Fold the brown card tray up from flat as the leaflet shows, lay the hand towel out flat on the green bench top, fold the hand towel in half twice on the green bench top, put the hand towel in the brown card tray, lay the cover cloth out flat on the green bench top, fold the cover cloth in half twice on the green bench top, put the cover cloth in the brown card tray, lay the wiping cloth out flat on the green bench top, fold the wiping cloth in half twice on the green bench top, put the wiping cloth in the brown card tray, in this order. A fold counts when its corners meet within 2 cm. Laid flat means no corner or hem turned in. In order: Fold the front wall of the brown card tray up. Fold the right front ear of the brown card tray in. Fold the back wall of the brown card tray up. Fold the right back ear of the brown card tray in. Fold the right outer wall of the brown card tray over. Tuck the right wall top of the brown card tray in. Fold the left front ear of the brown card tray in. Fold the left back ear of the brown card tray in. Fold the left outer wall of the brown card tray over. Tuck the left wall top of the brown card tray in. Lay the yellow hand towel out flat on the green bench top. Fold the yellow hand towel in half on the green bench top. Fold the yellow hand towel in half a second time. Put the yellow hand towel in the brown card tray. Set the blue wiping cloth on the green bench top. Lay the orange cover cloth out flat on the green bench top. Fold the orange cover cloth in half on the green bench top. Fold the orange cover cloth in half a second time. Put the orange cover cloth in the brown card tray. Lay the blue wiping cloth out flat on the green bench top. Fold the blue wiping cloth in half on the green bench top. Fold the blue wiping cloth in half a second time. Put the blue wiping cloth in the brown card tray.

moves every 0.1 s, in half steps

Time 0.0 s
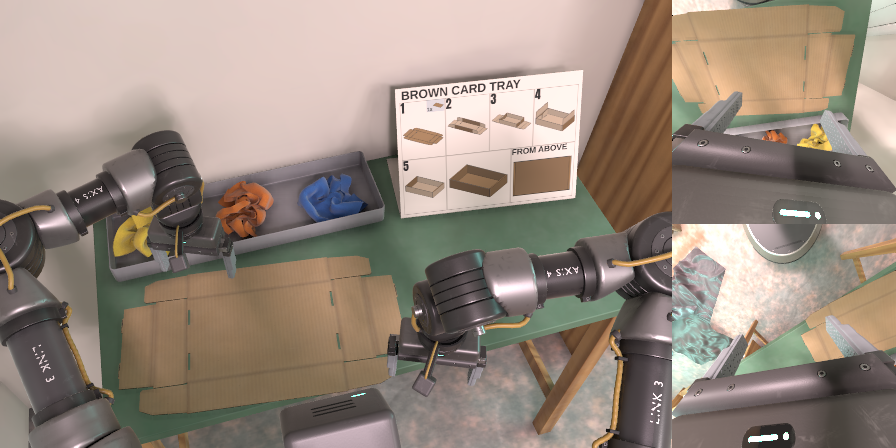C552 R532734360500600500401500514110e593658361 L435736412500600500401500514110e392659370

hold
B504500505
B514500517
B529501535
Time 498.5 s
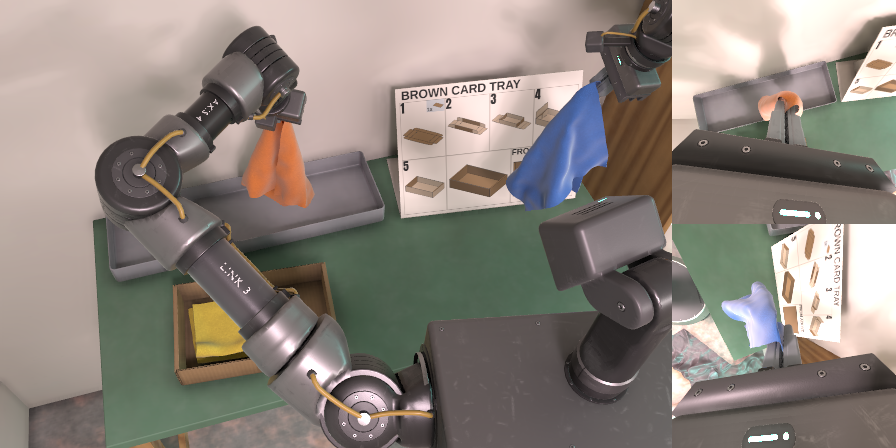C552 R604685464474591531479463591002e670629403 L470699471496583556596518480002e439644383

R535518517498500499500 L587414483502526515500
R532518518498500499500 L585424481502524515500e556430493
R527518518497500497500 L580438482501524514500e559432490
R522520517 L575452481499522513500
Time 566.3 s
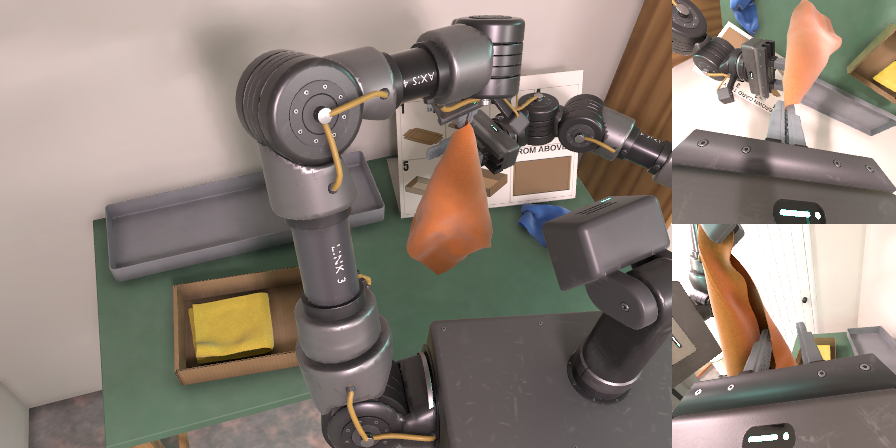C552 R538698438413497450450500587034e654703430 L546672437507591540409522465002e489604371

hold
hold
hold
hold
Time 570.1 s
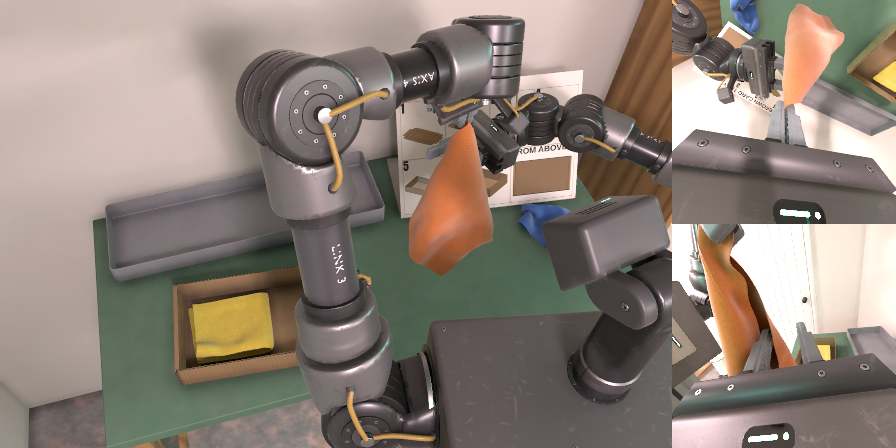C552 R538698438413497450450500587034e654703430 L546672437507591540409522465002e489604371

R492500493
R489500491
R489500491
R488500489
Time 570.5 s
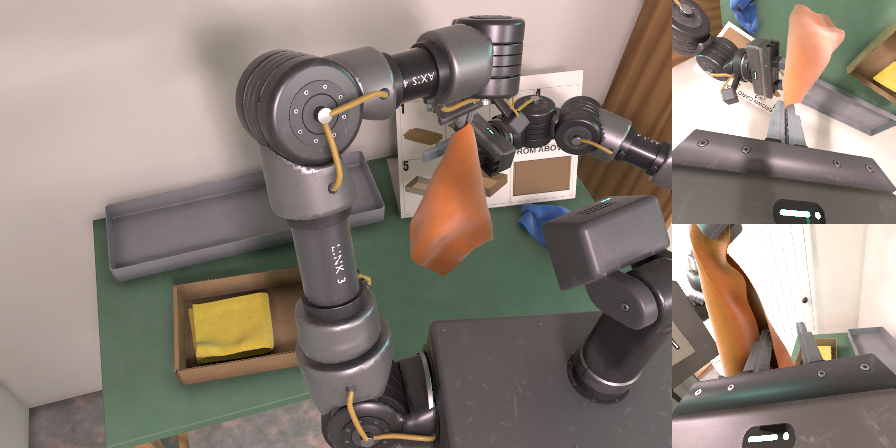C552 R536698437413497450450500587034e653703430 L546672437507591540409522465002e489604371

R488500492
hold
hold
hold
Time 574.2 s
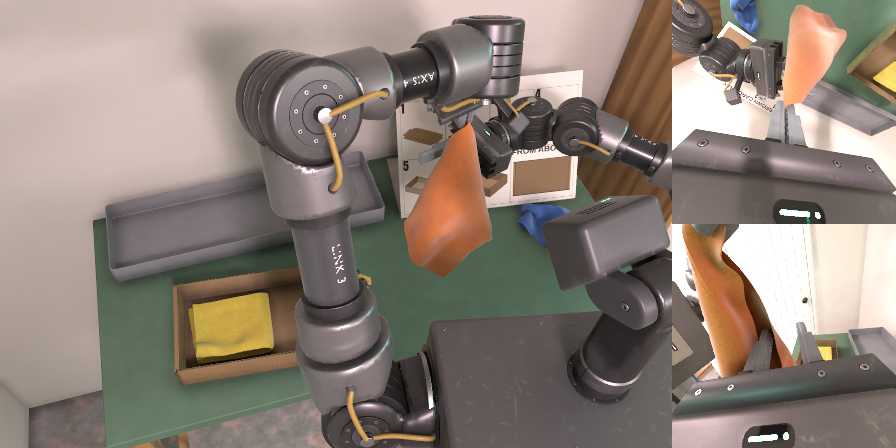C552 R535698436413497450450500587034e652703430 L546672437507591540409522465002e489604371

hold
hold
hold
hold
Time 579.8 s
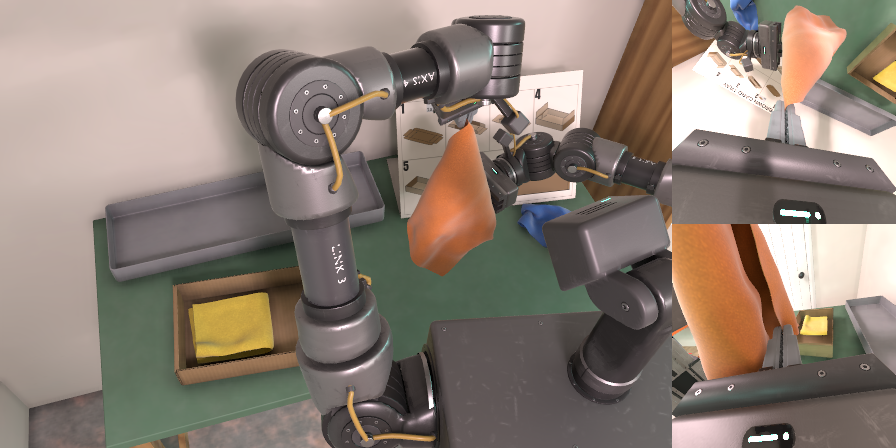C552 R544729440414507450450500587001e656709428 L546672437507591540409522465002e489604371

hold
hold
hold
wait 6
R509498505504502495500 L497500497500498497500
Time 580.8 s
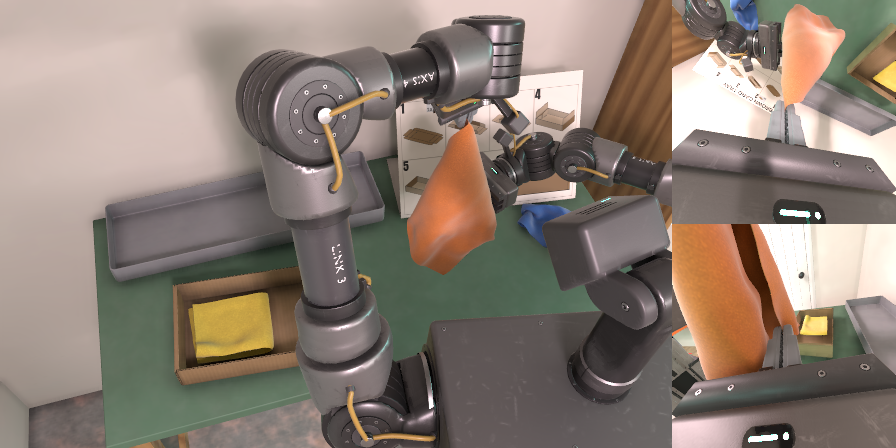C552 R544729440414507450450500587001e656709428 L546672437507591540409522465002e489604371

R521498510505502491500 L494504495500494497500
R528498514508502488500 L492506493500490494500
R528500511509502487500 L494508492498488493500
R531500513510504485500 L492508493497488492500
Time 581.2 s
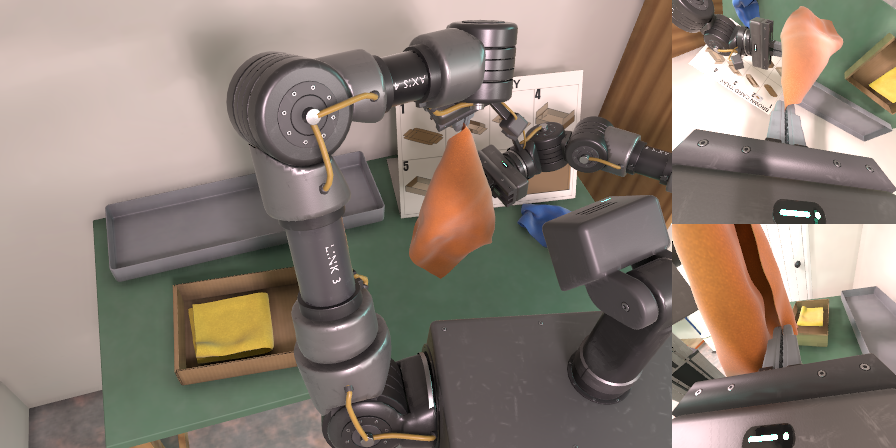C552 R549728442414517453452499588001e659704428 L544674436508591540413526459002e487604371

R534500516510504485500 L490510494495486493500
R538500517510504482500 L488514492497484492500
R539498516511504481500 L488518492495482490500
R539500513514504478500 L487520491495480490500
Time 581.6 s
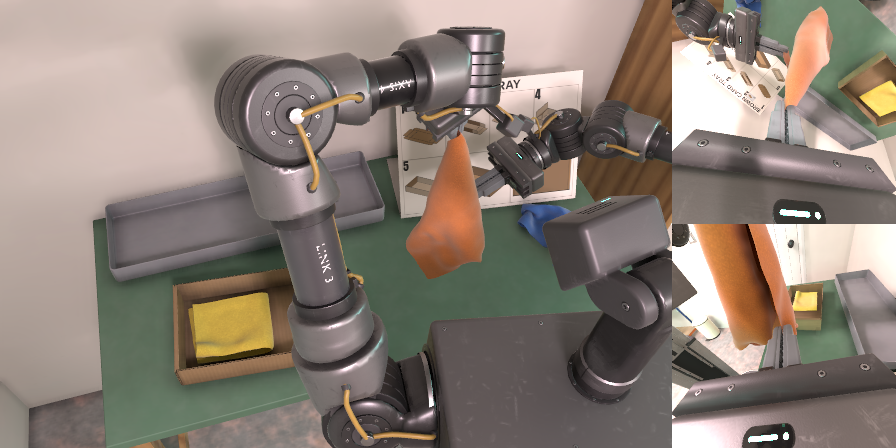C552 R556728445415529456454498589001e664695428 L542676435509592539418529450002e483606372

R539498513514504475500 L487522491494478489500
R543498511514504472500 L488528489492476488500
R545496510513504469500 L488532489489472485500
R546496508515506468500 L488536489489470485500
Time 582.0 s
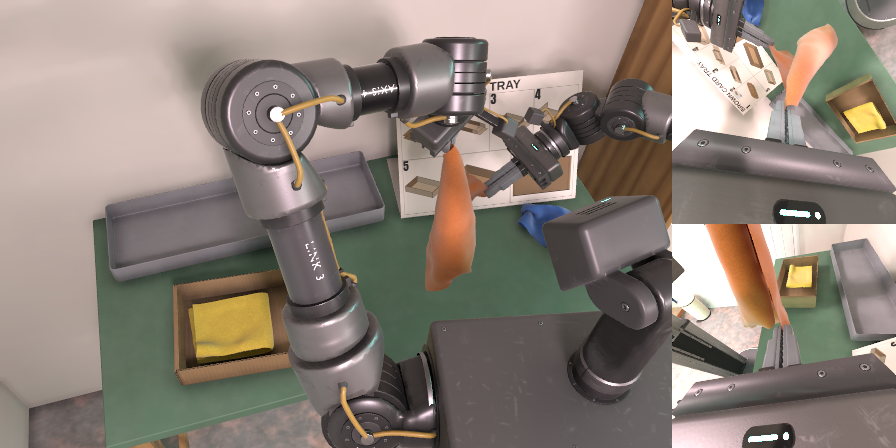C552 R565728448422551464457498590001e668682426 L540683433511593534433533433002e478609375

R544496507515506465500 L489540491488468484500
R543496506516506463500 L489544491486468485500e479520521
R540494506516506463500 L491546492486466485500
R537494503515508465500 L491548492485466487500
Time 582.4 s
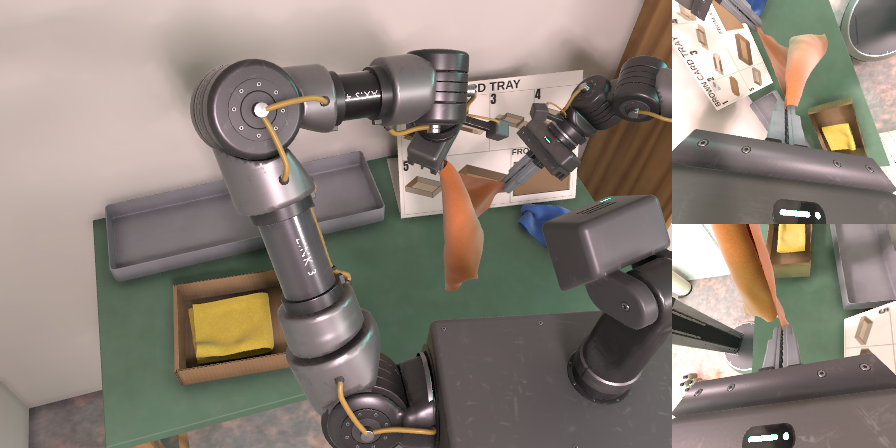C552 R574727449435572474461498592001e669668424 L538692431514595529454532417002e474613380

R534494500512508465500 L495550490485468487500
R533492499513508466500 L495548490485468487500
R531490495513508466500 L495548490484470488500
R528490490512508468500 L494548492485472490500
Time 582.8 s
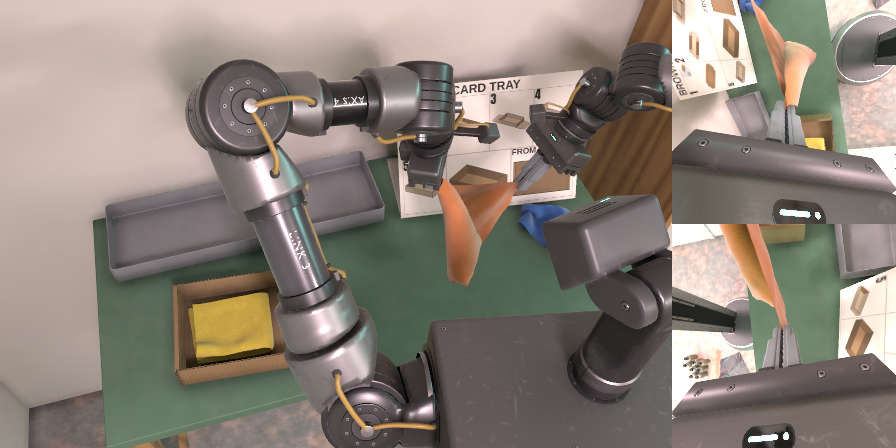C552 R581726449453587484466499594001e666656421 L537702430516596521476525406002e471619386

R524488484511508472500 L497548492485474493500e493524523
R523486483510508474500 L498546493487476494500
R523488483507506477500 L500544494488478495500
R519488485507506480500 L500538494488480495500
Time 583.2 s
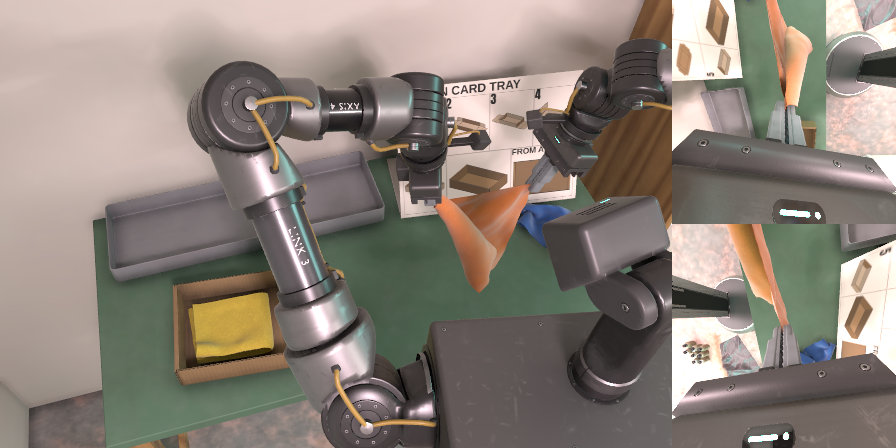C552 R585723445468594492470498595001e662647418 L536711428517597515493517402002e470624391

R516490485507506482500 L498534493490482494500
R513488485507506482500 L498530496491484495500
R513490485506504484500 L498528496493484496500
R512490486505504485500 L498526496491486498500
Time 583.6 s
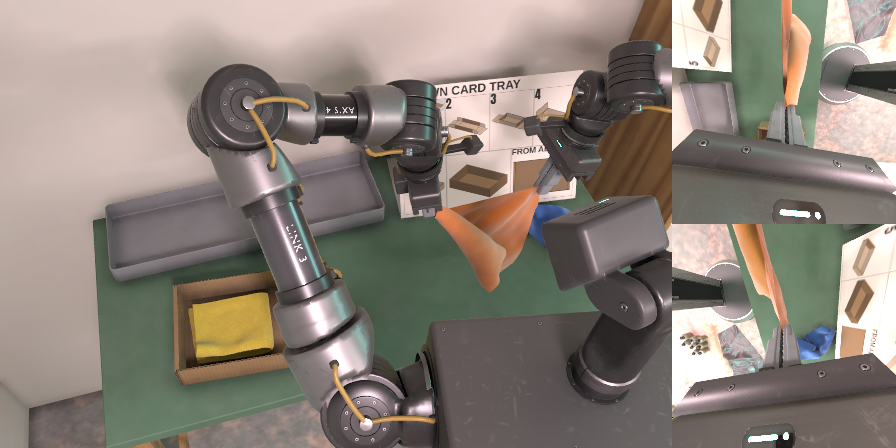C552 R588721443477597497473497596001e659641416 L536716427519598512504511401002e468628395

R509492489505504488500 L500524497493488499500
R505494494 L501514498496494499500
hold
hold
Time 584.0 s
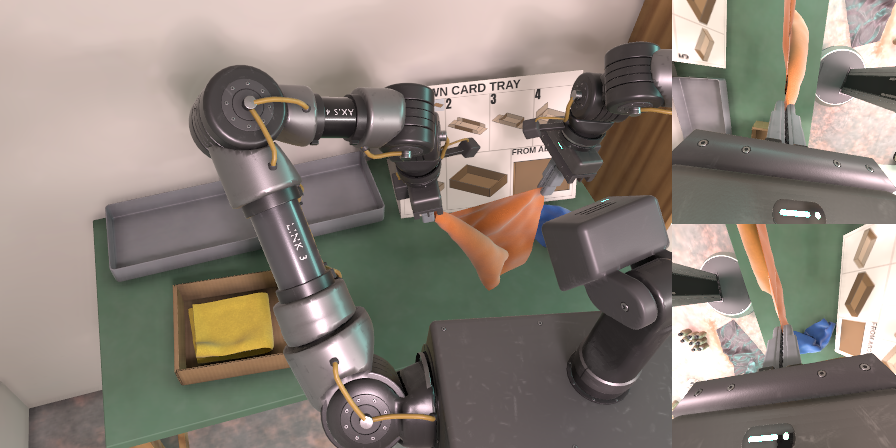C552 R589720441482598499475496597001e657638415 L536720427519598509509507401002e468631396

hold
L500500500
hold
hold
hold
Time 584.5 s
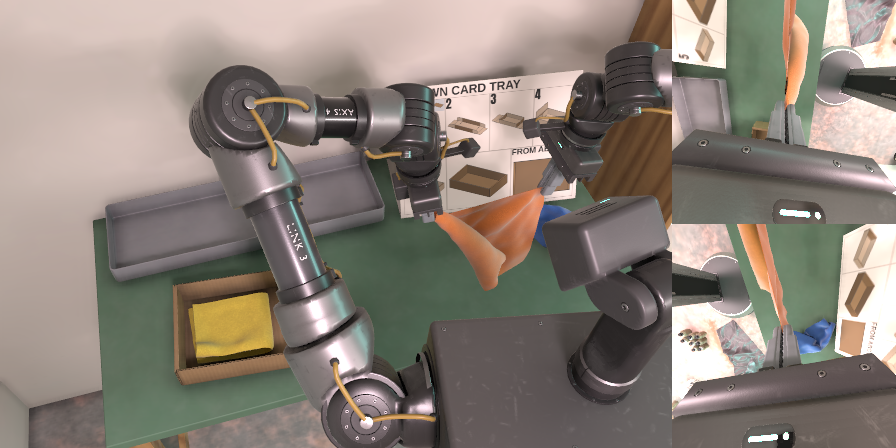C552 R589720441482598499475496597001e657638415 L536720427519598509509508401002e468631396

hold
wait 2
R500492497 L501504498503504503500
R500484494 L504510498506510505500
R498478493 L505514497509514505500
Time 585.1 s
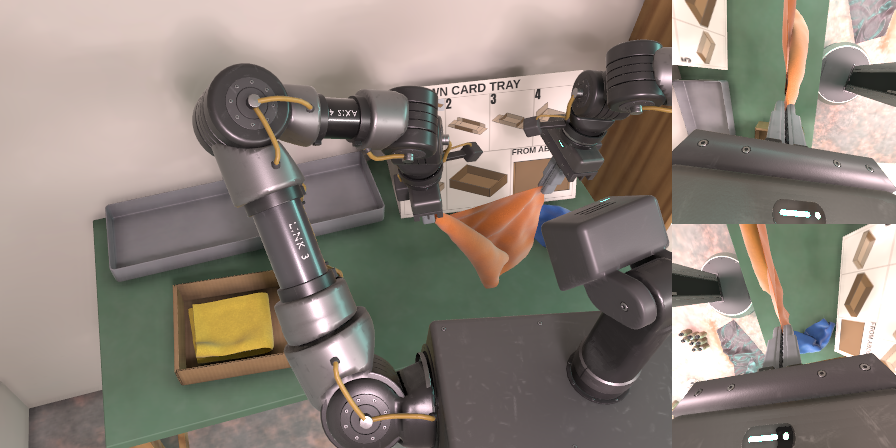C552 R589718441482598499474496597001e657638415 L536721427518598511505510401002e469630397

R500478494498500499500 L504514495510516506500
R500478494 L504514495510518506500e520492504
R500480494 L505516494511520509500
R498480493 L508518494511522509500
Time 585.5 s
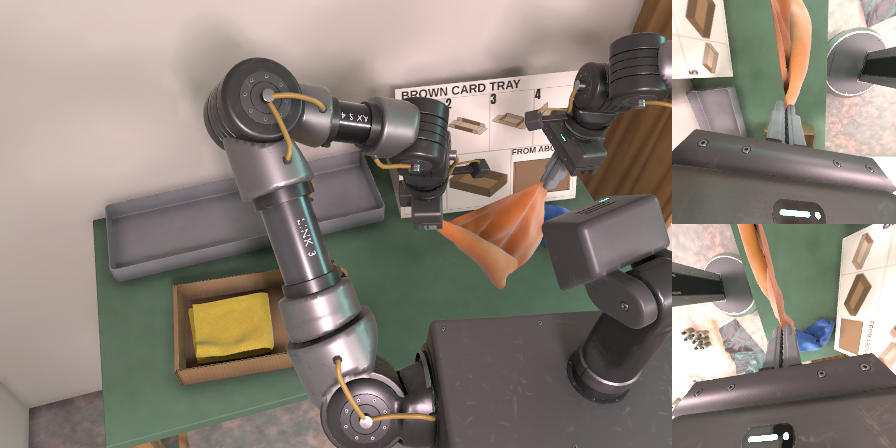C552 R588714440483599499474497597001e657635413 L537724426514598516491518402002e473629398

R501480490500500497500 L507520492512526511500
R501480490 L506518490511530512500
R501482487 L506518487511532512500
R502486486498500499500 L507518485511534512500
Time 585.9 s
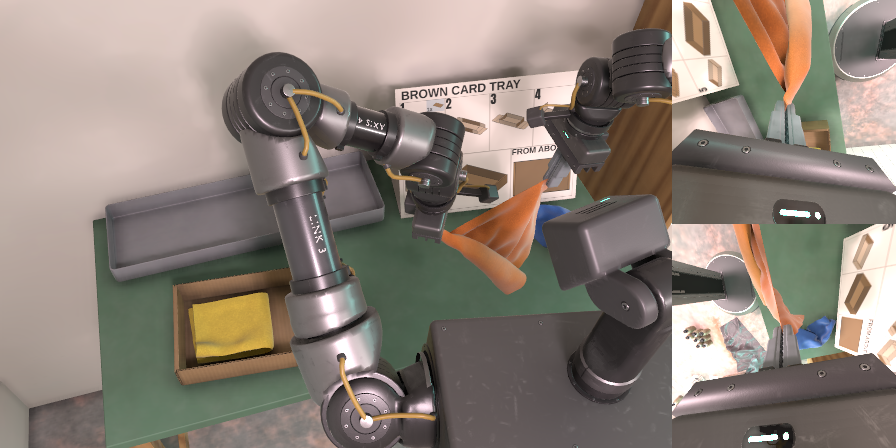C552 R589710437484599499474497597001e656632411 L539728424511597521469523408002e478629400

R503488484497500497500 L506518484508536512500
R504492483 L507514482508538512500
R506494481498500496500 L507510480506540511500e523494501
R506498478 L507506480505540510500
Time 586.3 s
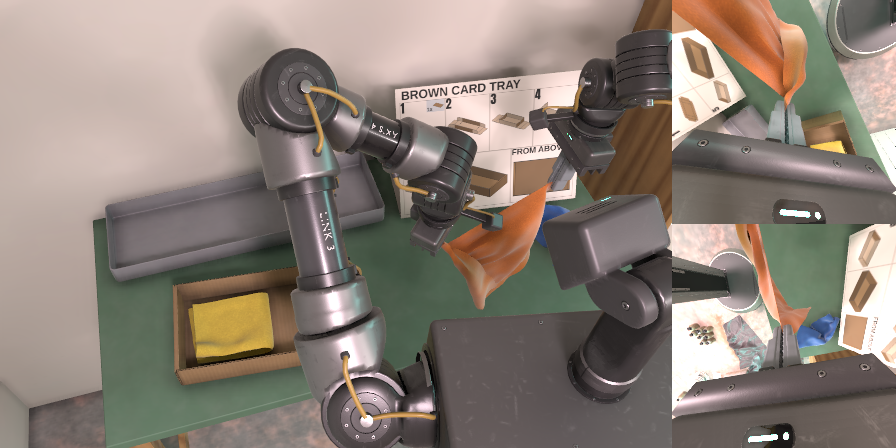C552 R590709434486599497474499597001e657631410 L540731420509597524444525421002e483628401

R506502478497500497500 L506504478502538510500
R508510478495500496500e504498495 L503502479501536508500
R511518481494500495500 L501500477499534507500
R511524481494500495500 L501500477499532504500
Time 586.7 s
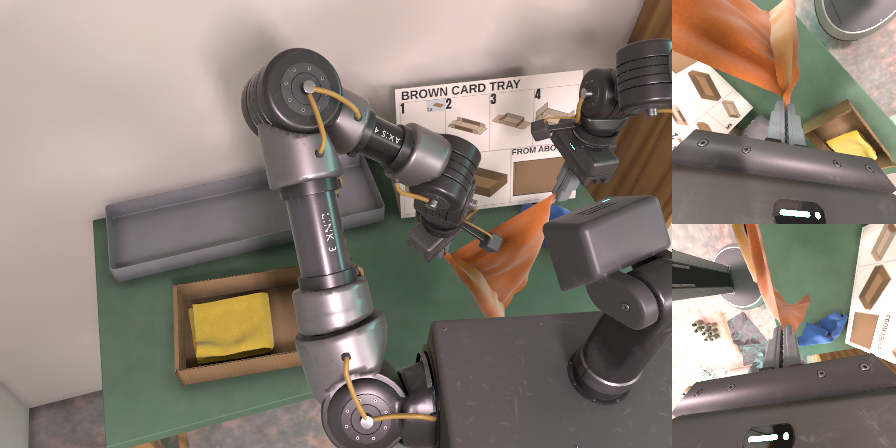C552 R591711430489599494474503596001e657631410 L541731416509597522425522438002e484628401

R511530481494500498500 L501500477497530503500
R513532482494500498500 L500500479496526502500
R514530483494500498500 L501498480496524502500
R513526485495500496500 L502498483497522500500e491496495
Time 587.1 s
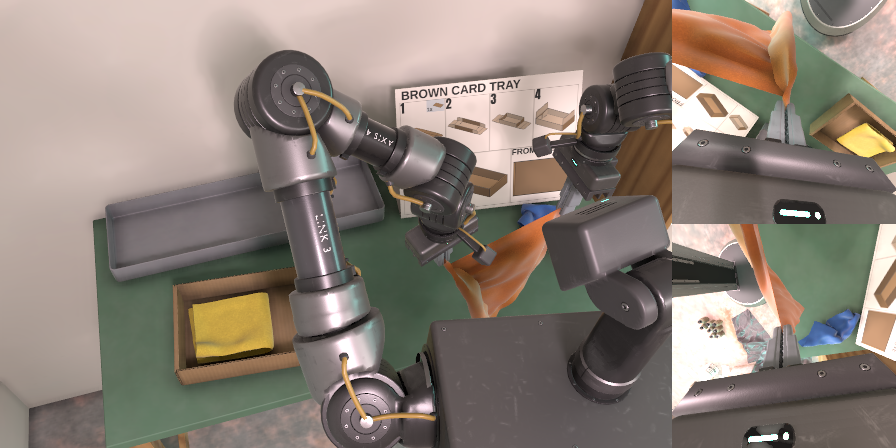C552 R594718426491599490474507596001e659634412 L541731412512598518414520453002e482628401

R510524485495500496500 L500498484497518500500
R508524488495500496500 L500496484497516500500
R506522490 L502496486496514499500
R504512493497500500500 L499498492
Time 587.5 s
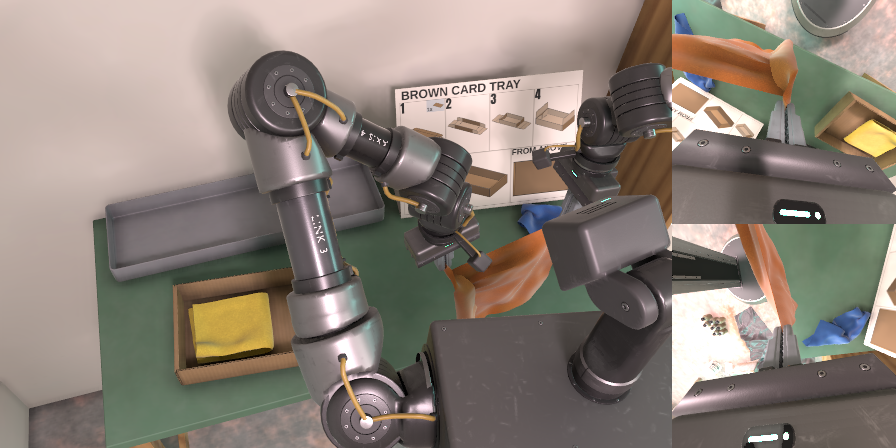C552 R595722424493599488474510596001e659636413 L542730409515598515410519462002e480628400

R503504497
R500500500498500499500 L498500499500502500500
hold
hold
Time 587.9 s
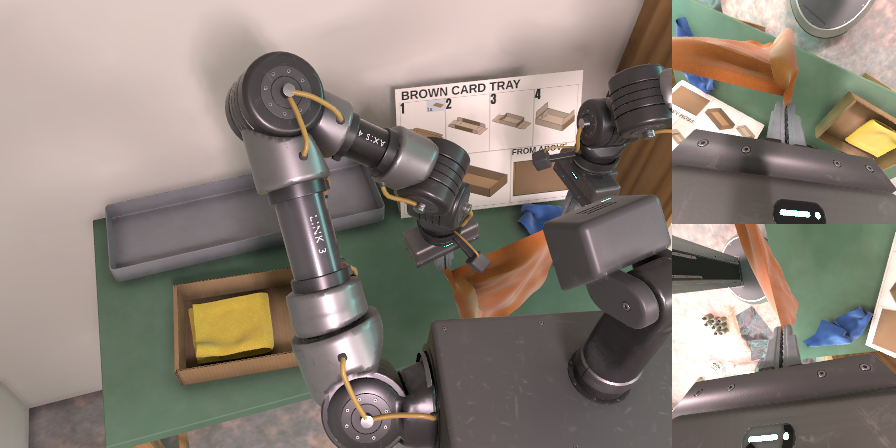C552 R595723424493599487474511596001e659637414 L542730409515598514409519463002e479628400

L500500500
hold
hold
R503500500 L503500500
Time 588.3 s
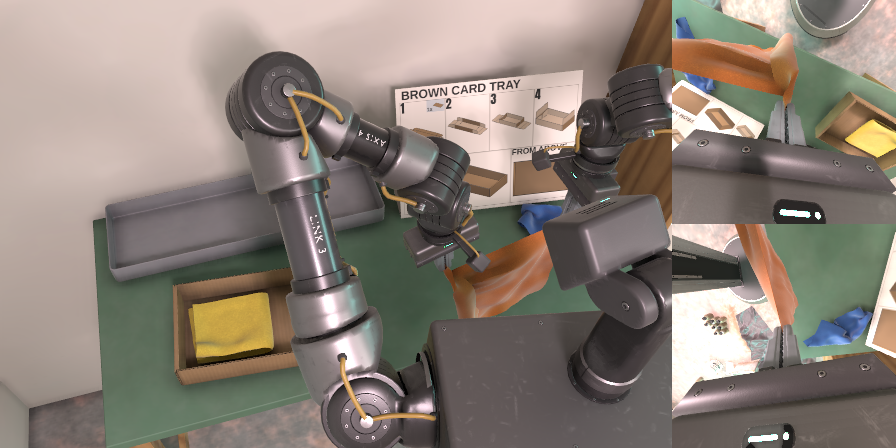C552 R595723424493599487474511596001e659637414 L542730409515598514409519462002e479628400

hold
hold
hold
hold
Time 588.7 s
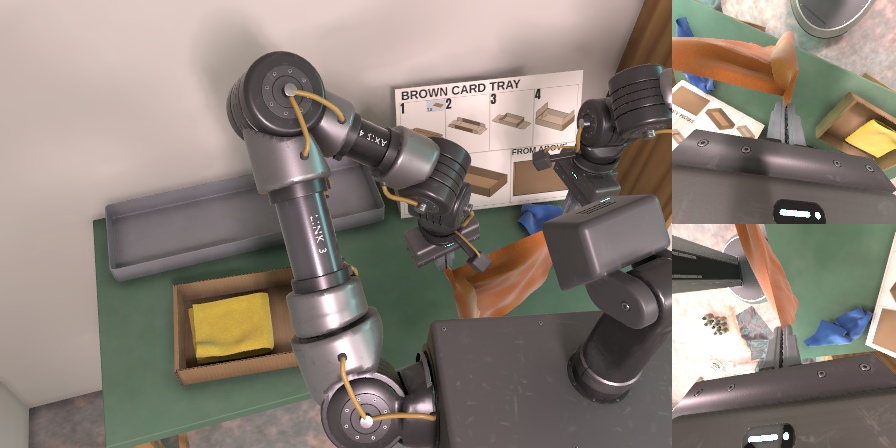C552 R595723424493599487474511596001e659637414 L542730409515598514409519462002e479628400

hold
hold
hold
hold
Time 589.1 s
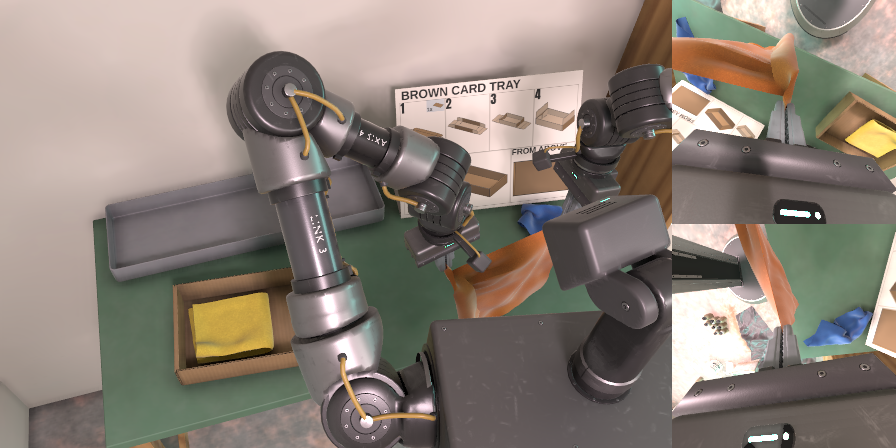C552 R595723424493599487474511596001e659637414 L542730409515598514409519462002e479628400

hold
hold
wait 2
R497488500501500498500 L500500500503506503500
R493476499504500498500 L500498503505512507500
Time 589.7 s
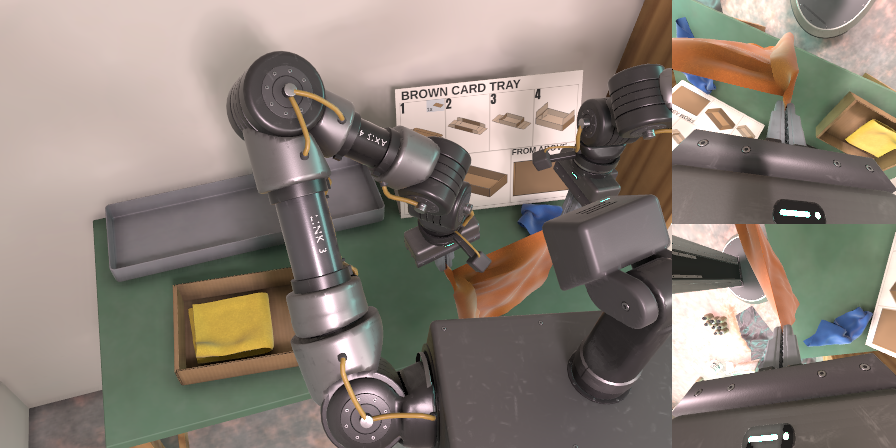C552 R595722424493599487474511596001e658636414 L542730409515598515409519463002e480628400

R486464498505500497500 L499498504506518508500
R483456498507500495500 L500496506508524509500
R477444502507500492500 L500498506509530511500
R473436503508500494500 L501498508511532512500
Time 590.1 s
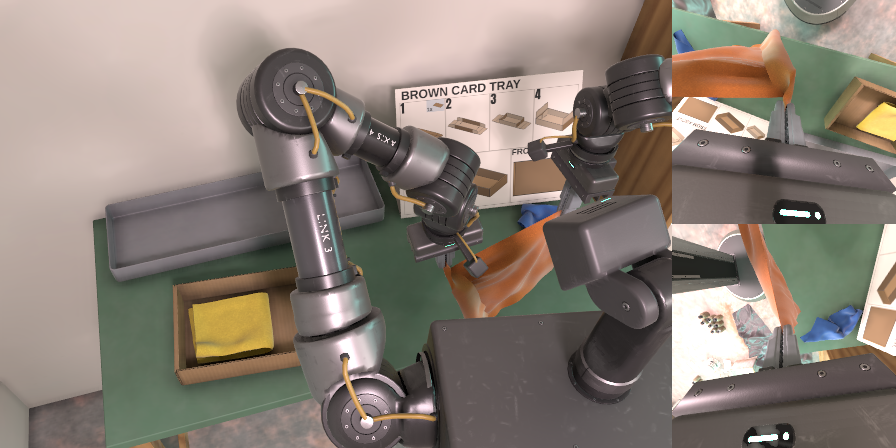C552 R592713424496600492474507596001e654630410 L542730410511598518403515480002e483627400

R470432501509500492500e455448463 L501498508512534513500
R472434502509500492500 L501498508511534515500
R475440502508500494500 L500498506509532514500
R479448503507500495500 L500498506508528512500e522490496
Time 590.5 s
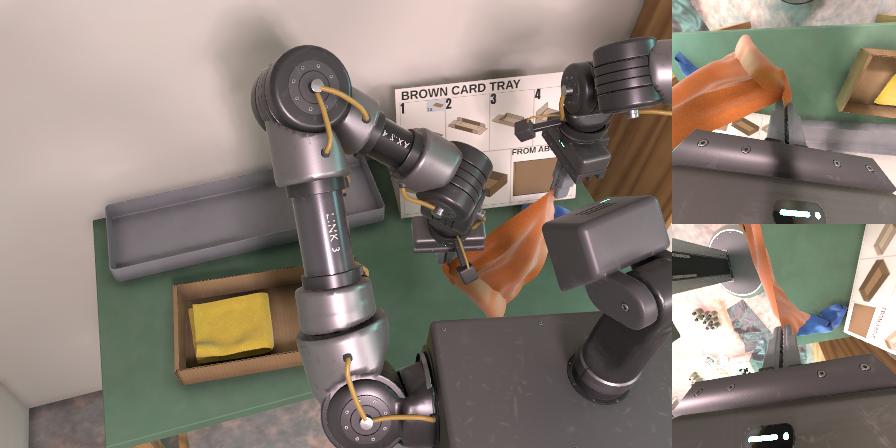C552 R586700424501600498474502597001e645621403 L542729412507597523400506504002e488626400

R485460502504502495500e471468469 L499500507506522511500
R489468501504500495500 L500500506503516508500
R493482499 L500500503502508504500
hold
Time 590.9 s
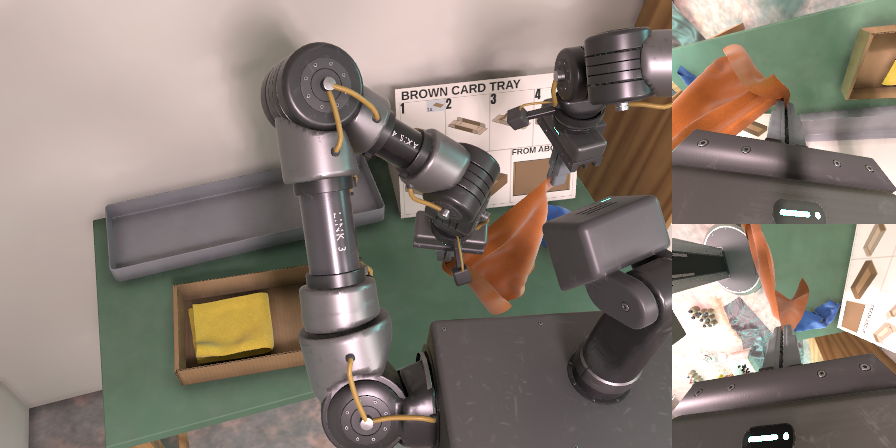C552 R584694424504600501474500597001e640616398 L542729413504597525401500516002e490625400

R500498500
hold
hold
hold
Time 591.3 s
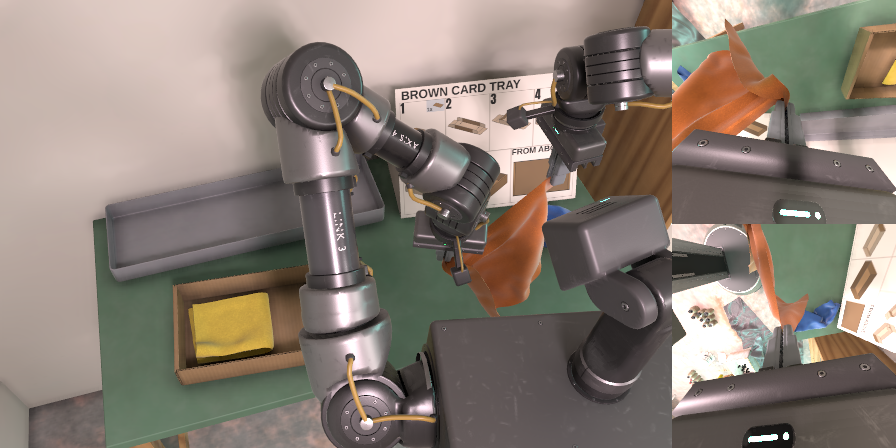C552 R584694424504600501474500597001e640616398 L542729413504597526401500515002e490625400

hold
hold
hold
hold
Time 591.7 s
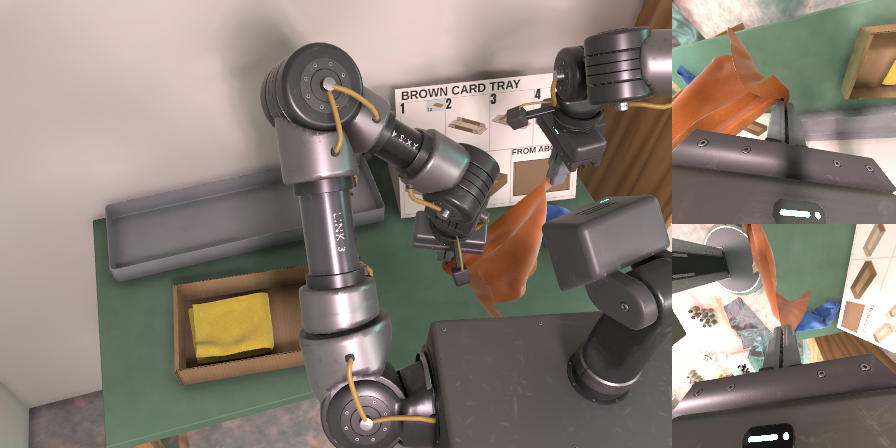C552 R584694424504600501474500597001e640616398 L542729413504597526401500515002e490625400

hold
hold
hold
hold
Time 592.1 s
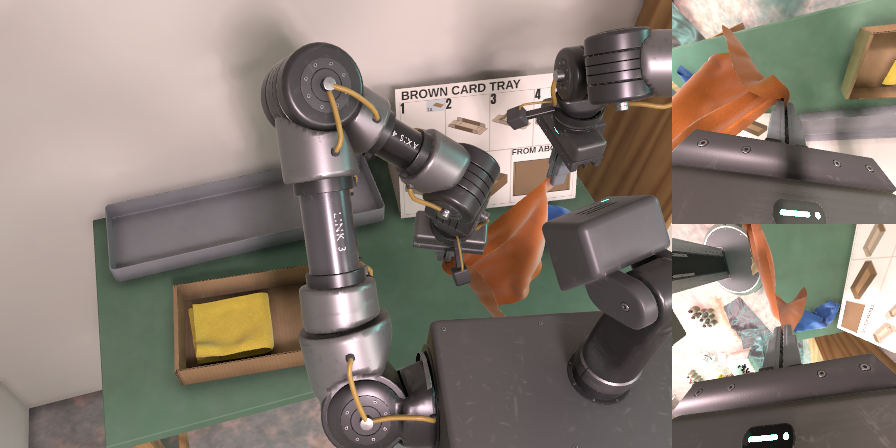C552 R584694424504600501474500597001e640616398 L542729413504597526401500515002e490625400

hold
hold
hold
hold
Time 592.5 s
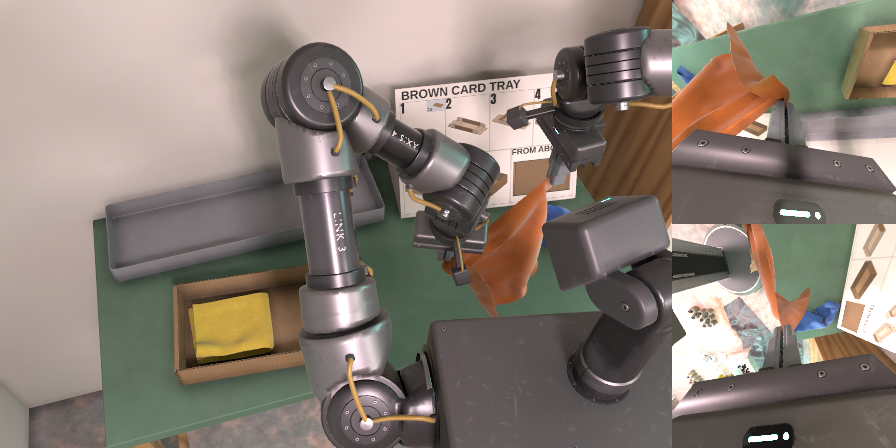C552 R584694424504600501474500597001e640616398 L542729413504597526401500515002e490625400

hold
hold
hold
hold
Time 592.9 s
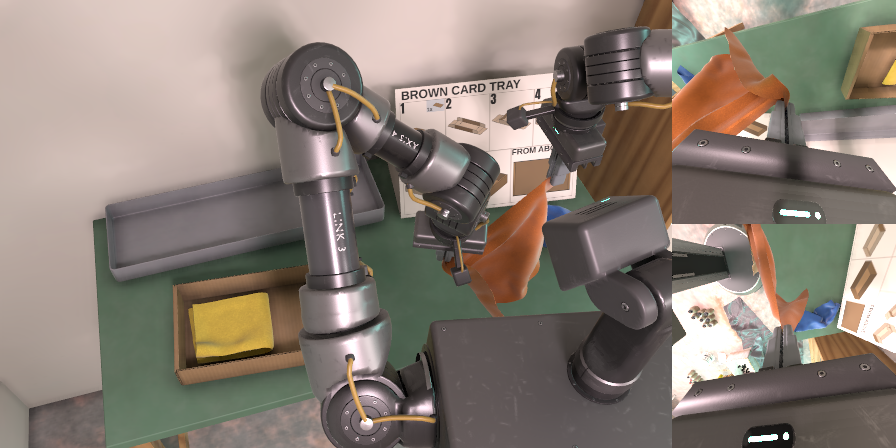C552 R584694424504600501474500597001e640616398 L542729413504597526401500515002e490625400

hold
hold
hold
R506506490496502502500 L502504489493500499500
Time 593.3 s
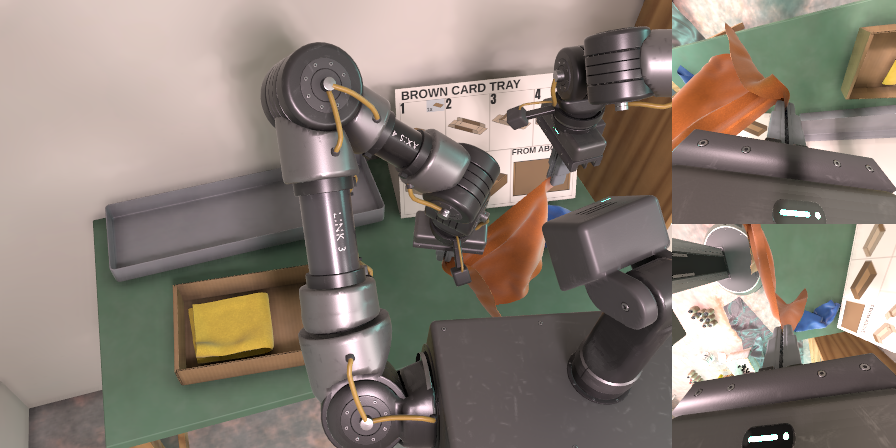C552 R584694424504600501474500597001e640616398 L542729413504597526401500515002e490625400

R513514479492502501500 L505508476485500495500
R521520470487500499500 L509510468481500494500
R522522466484500500500 L510512464478500492500
R524528463483500501500 L510514461477500490500
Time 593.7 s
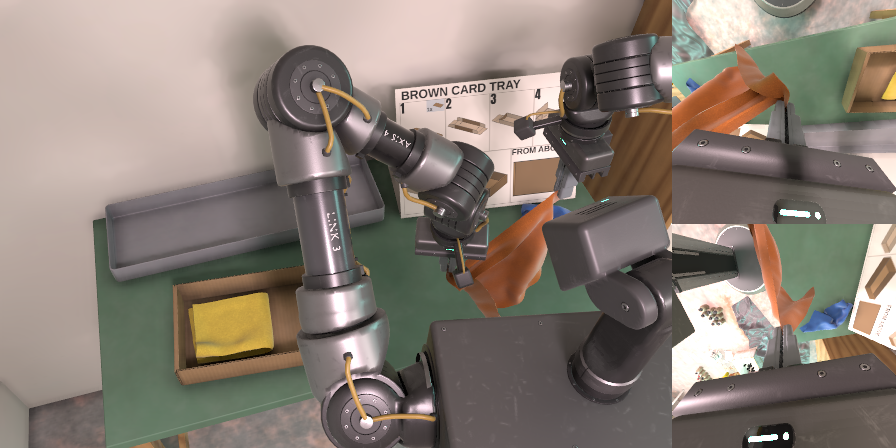C552 R587697419503600493474507596001e644618401 L544731407508599514401506515002e487627401

R526532461483500501500 L510516458477500490500
R524542463483500501500e533526520 L510520458475500492500
R523548467483502501500 L509526463475498492500
R522558474486502501500 L506532468478498492500e483538522
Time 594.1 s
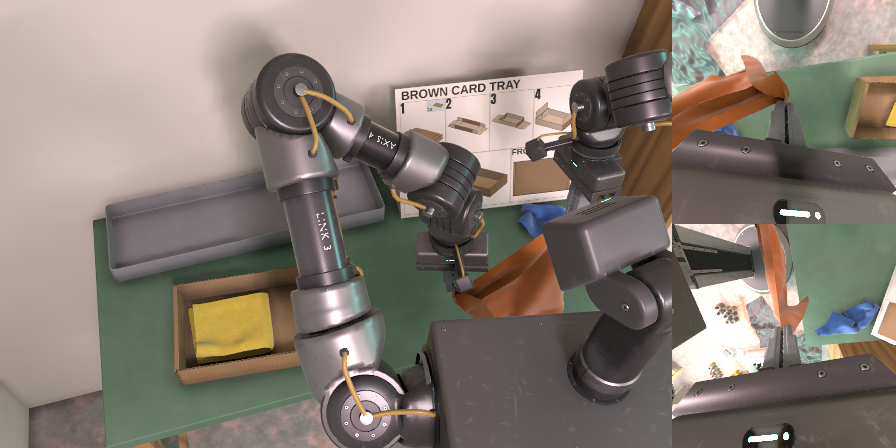C552 R591704413503599484474517595001e651623405 L546734400514599500402514513002e482634405

R520568480487500502500 L504540474481496491500
R519578485489500504500 L503550479484496494500
R519586487490502505500 L503558481484494494500
R516594490492502506500 L503568484487492494500
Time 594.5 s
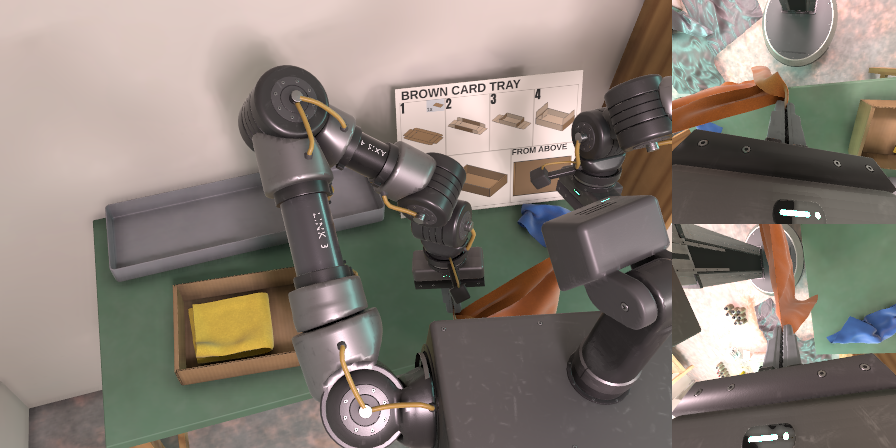C552 R596721408500597474475525593001e656635413 L546744394520597486402521508002e480644411

R514598491493500505500 L501574487488492495500e495574533
R511596494495500503500 L499574492491492498500
R508594497e498562533 L498568493494492498500
R507590498 L497562495497492500500
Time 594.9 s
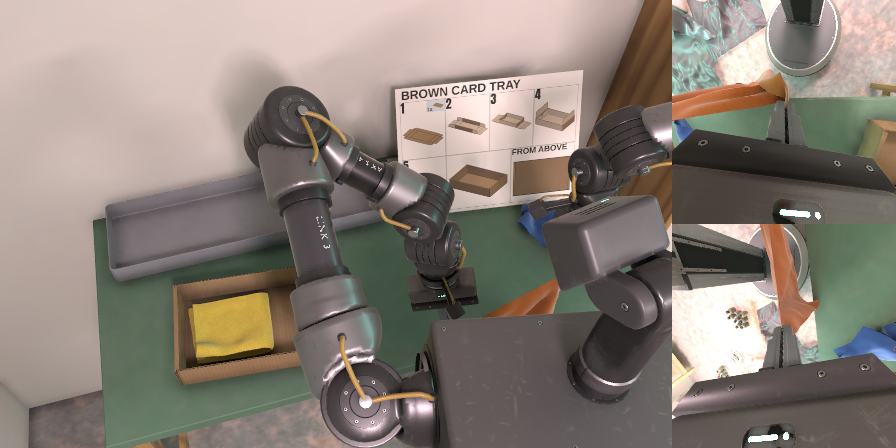C552 R598740407498596470474528592001e658649421 L547759393523595481403523500002e480659417

R506586500502500501500 L494558498499492502500
R505578504503500503500 L493552502502492501500
R503574508506500502500 L495546506503492503500
R501566508e488542516 L495540509503492503500
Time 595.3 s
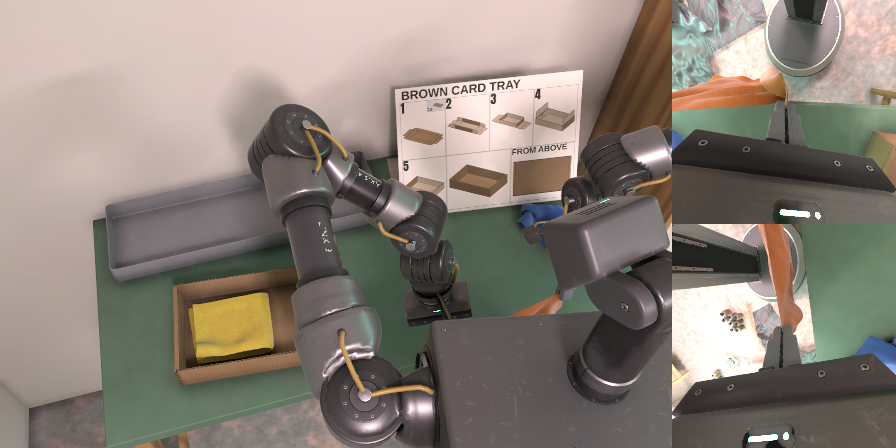C552 R599757408497596472474526593001e656661426 L545770393523596482403522495002e480670420

R499558507504502501500 L496536507503494503500
R498550509506500502500 L495532506504494501500e506522505
R498544509507500501500 L495528506504496501500
R499538507 L496526507504496501500
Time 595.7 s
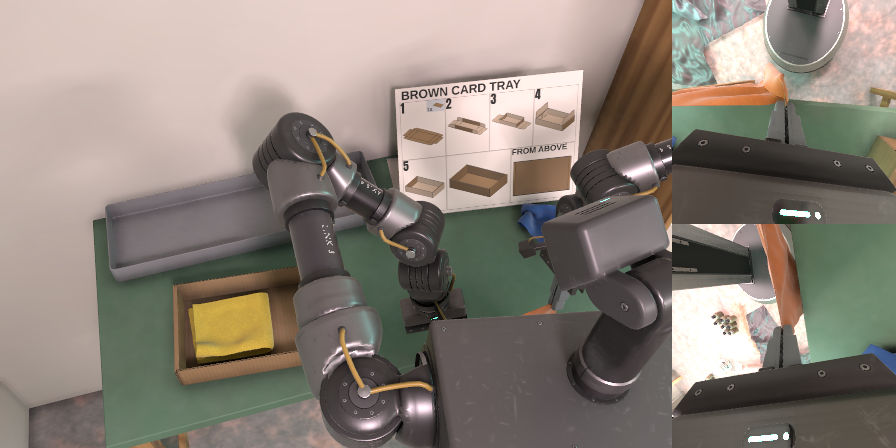C552 R599768410496597476474523594001e654668428 L545777394522596486403521492002e481675422

R499532507504500501500 L496524507503496503500
R499520504 L498514506
L500504503502498501500
hold
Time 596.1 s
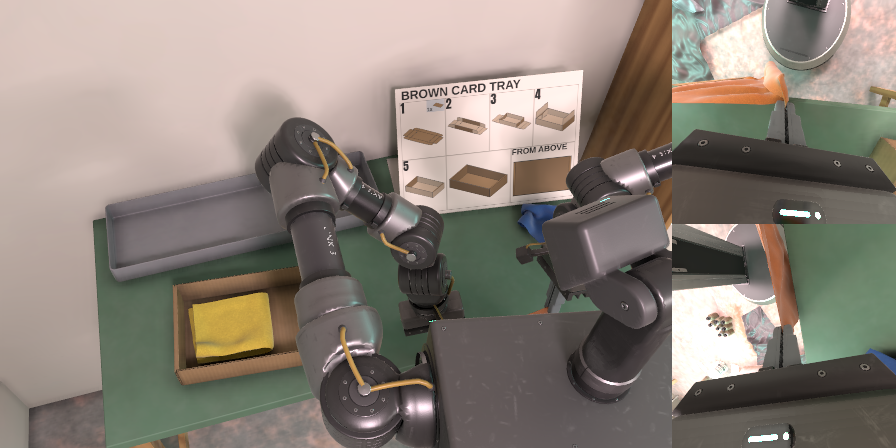C552 R598773411495597477473521594001e654672429 L544780396521597487403520490002e482677422

hold
hold
hold
hold
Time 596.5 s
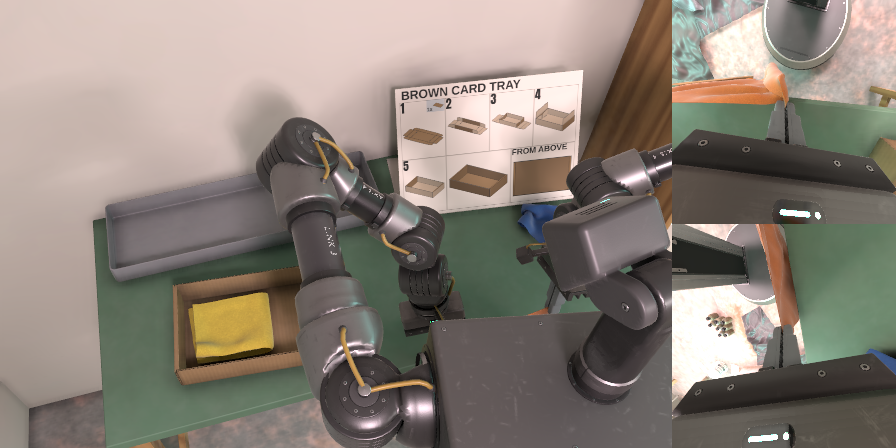C552 R598772410495597477473521594001e654672429 L544780395521597488403520490002e482677422

L498500499
hold
hold
hold
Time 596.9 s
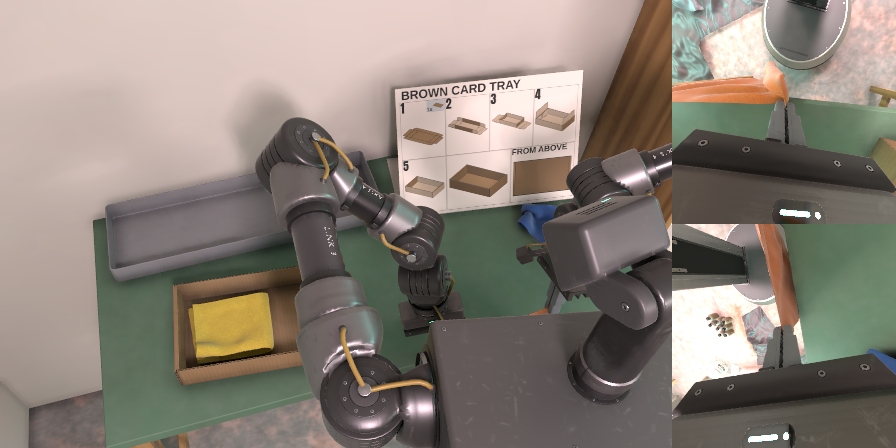C552 R598772410495597477473521594001e654672429 L544780395521597488403520490002e482677422

hold
hold
hold
L500498500
hold
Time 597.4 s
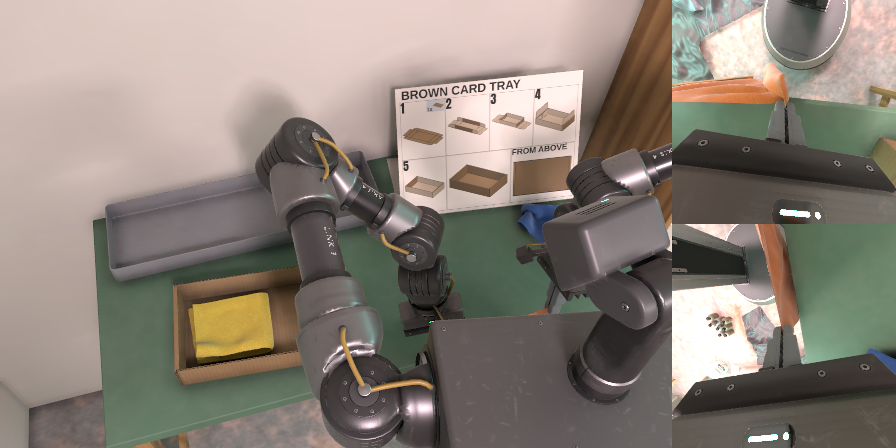C552 R598772410495597477473521594001e654672429 L544780395521597488403520490002e482677422

hold
hold
hold
R498504506 L500504503
R497510513502502501500 L499508504503500500500
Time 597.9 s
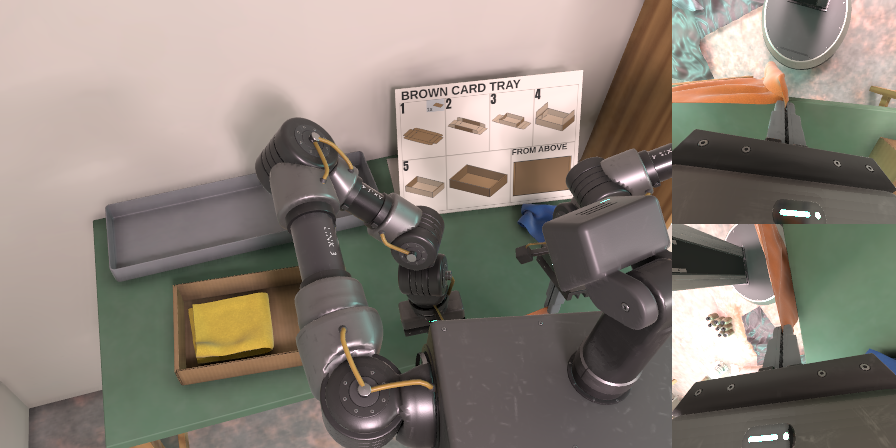C552 R598773411495597477473521594001e654672429 L544780396521597488403520490002e482677422

R494514519503502500500 L499512504
R494514522504500501500 L498514506
R492516525504500501500 L498518509502498501500
R489520531506500502500 L495520512504498501500
